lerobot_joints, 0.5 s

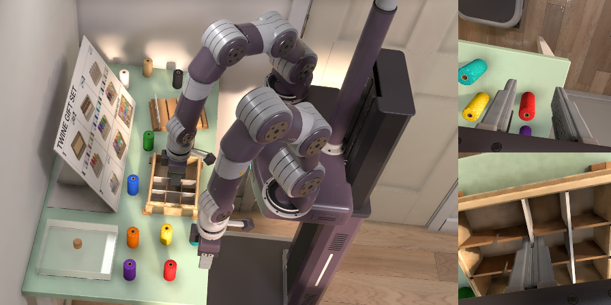R joints -38 37 28 101 0 14 37, 342 29 42, 1 1 -100, -1 100 1, 2. L joints 33 8 30 134 0 8 -33, 247 312 131, 0 0 -100, 0 100 0, 46. Torso joints 733. Base. Camera 335 1106 1522, -7 -63 -77, -99 -4 13
{"right_j1.pos": -37.5, "right_j2.pos": 37.0, "right_j3.pos": 27.6, "right_j4.pos": 101.4, "right_j5.pos": 0.3, "right_j6.pos": 13.5, "right_j7.pos": 36.5, "right_grip.pos": 2, "left_j1.pos": 33.2, "left_j2.pos": 7.9, "left_j3.pos": 29.9, "left_j4.pos": 133.5, "left_j5.pos": -0.3, "left_j6.pos": 8.3, "left_j7.pos": -33.0, "left_grip.pos": 48, "t1.pos": 733.0, "forward.pos": 0.0, "left.pos": 0.0, "turn_left.pos": 0.0}

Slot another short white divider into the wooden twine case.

{"right_j1.pos": -37.5, "right_j2.pos": 37.5, "right_j3.pos": 27.8, "right_j4.pos": 101.1, "right_j5.pos": 0.3, "right_j6.pos": 13.1, "right_j7.pos": 36.5, "right_grip.pos": 19, "left_j1.pos": 33.2, "left_j2.pos": 7.9, "left_j3.pos": 29.9, "left_j4.pos": 133.5, "left_j5.pos": -0.3, "left_j6.pos": 8.3, "left_j7.pos": -33.0, "left_grip.pos": 48, "t1.pos": 733.0, "forward.pos": 0.0, "left.pos": 0.0, "turn_left.pos": 0.0}
